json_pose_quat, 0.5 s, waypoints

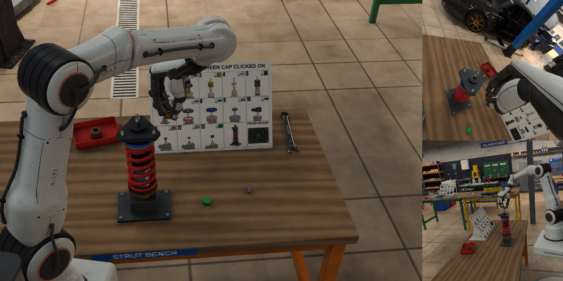R 552 -169 1055, -1 2 -100, 62 79 1, 13, tips 21 48 177, 34 82 178, 9 81 178, -14 61 80, -31 60 73. Base. Camera -550 -407 1861, 77 9 -63, 13 -99 2
{"arm": {"position": [0.552, -0.169, 1.055], "rotation": [0.008, -0.327, -0.945, -0.008], "gripper": 0.013, "thumb": [0.021, 0.048, 0.177], "index": [0.034, 0.082, 0.178], "middle": [0.009, 0.081, 0.178], "ring": [-0.014, 0.061, 0.080], "little": [-0.031, 0.060, 0.073]}, "base": [0.000, 0.000, 0.000]}

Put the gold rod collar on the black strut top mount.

{"arm": {"position": [0.524, -0.087, 1.083], "rotation": [0.011, -0.315, -0.949, -0.014], "gripper": 0.000, "thumb": [0.025, 0.067, 0.171], "index": [0.032, 0.072, 0.175], "middle": [0.008, 0.073, 0.174], "ring": [-0.014, 0.062, 0.079], "little": [-0.030, 0.059, 0.073]}}
